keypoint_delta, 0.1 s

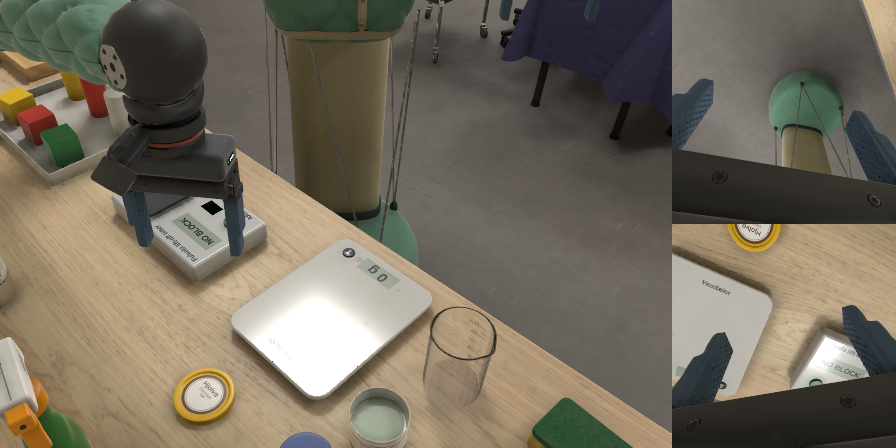R -158 436 465, -1 100 -6, -99 0 14, 92. L 299 327 818, 0 100 0, -100 0 0, 110. Camera 601, 0 67 75, 100 0 0

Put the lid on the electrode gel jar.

R509533457500499492501500495 L500500500500500500500500500
